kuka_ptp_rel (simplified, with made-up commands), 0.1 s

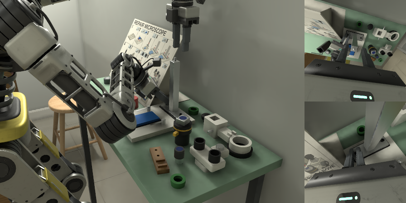R joints 35 14 -66 102 -7 -93 74, 480 -48 45, 70 -15 -70, -20 -98 2, 9. L joints 103 -13 -96 44 -75 93 -119, 505 -91 251, 0 0 -100, 8 -100 0, 40. Torso joints 405. Base. Camera 78 -847 484, 36 82 -44, 92 -40 -1

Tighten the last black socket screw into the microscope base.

R: GRIP(0.0)
